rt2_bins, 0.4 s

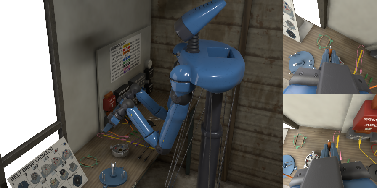R 517 -172 233, 61 0 -79, 0 -100 0, 10. L 527 68 233, 62 -1 -79, -1 -100 0, 10. Base. Camera 103 1766 1256, 11 -91 -41, -99 -12 1

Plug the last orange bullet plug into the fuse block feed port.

0 128 128 162 128 128 128 254 128 128 162 128 130 128 255 128 128 128
